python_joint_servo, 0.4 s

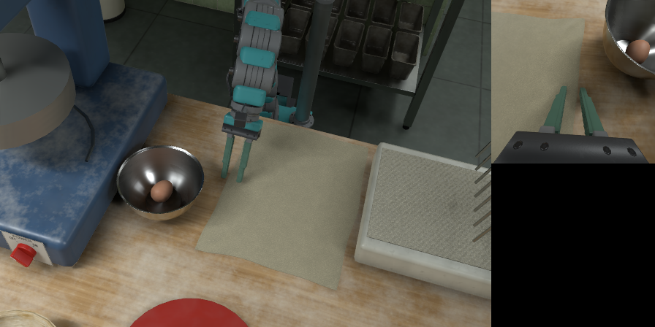R joints -17 2 2 15 -13 27 -166, 592 76 900, 53 0 -85, -1 -100 0, 26. Torso joints 201. Camera 1330 274 1878, -62 -14 -77, -28 96 5
arm.servo_j([-0.298, 0.044, 0.043, 0.258, -0.230, 0.477, -2.897])
arm.gripper.move(0.026)
torso.move(0.201)

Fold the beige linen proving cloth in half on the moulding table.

arm.servo_j([-0.296, 0.041, 0.044, 0.268, -0.232, 0.466, -2.892])
